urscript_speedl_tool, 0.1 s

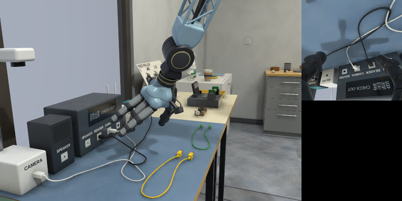R -13 267 862, -32 87 37, -80 -4 -59, 102, tips 0 -64 176, 30 125 157, 0 62 178, -30 125 156. Camera 382, 0 21 98, 100 1 0

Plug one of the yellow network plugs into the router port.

speedl(in_tool([0.069, -0.047, -0.045, 0.34, 0.04, 0.52]), a=5)
rq_move(84)
set_thumb([0.000, 0.000, 0.000])
set_index([0.000, 0.000, 0.000])
set_middle([0.000, 0.000, 0.000])
set_ring([0.000, 0.000, 0.000])
